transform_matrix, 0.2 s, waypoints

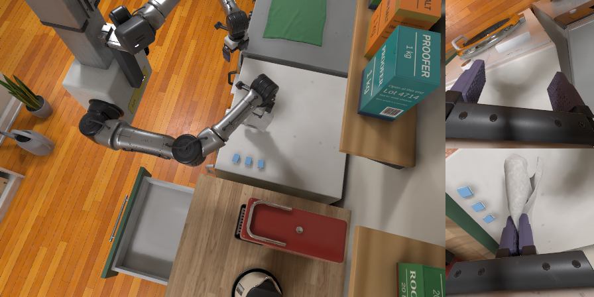R 608 -10 1038, 1 0 -100, 25 97 0, 4. L 445 298 973, 0 0 -100, 57 82 0, 94. Base. Camera 598 -535 2036, -8 32 -94, 97 24 0
right matrix: -0.968 0.251 0.006 0.608 0.251 0.968 0.004 -0.010 -0.004 0.005 -1.000 1.038; gripper: 0.004
left matrix: -0.819 0.574 -0.002 0.445 0.574 0.819 -0.001 0.298 0.000 -0.002 -1.000 0.973; gripper: 0.094
base: 0.000 0.000 0.000

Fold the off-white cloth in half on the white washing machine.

right matrix: -0.976 0.217 -0.003 0.607 0.217 0.976 0.001 -0.013 0.003 0.001 -1.000 1.056; gripper: 0.000
left matrix: -0.826 0.564 -0.001 0.445 0.564 0.826 0.006 0.298 0.004 0.005 -1.000 0.972
